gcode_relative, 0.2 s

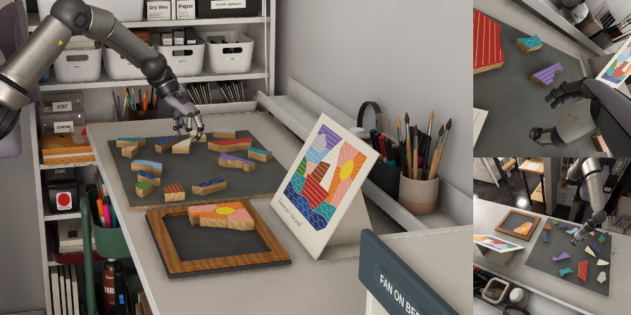R 545 1 81, -2 6 -100, 71 -71 -5, 41, tips 12 12 104, 20 66 105, 5 66 105, -8 34 55. Base. Camera 120 -1895 675, 27 91 -32, 96 -28 0

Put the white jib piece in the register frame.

G91 G1 X5.1 Y43.1 Z-3.5 A-1.7 B-0.7 C6.8 S41.6
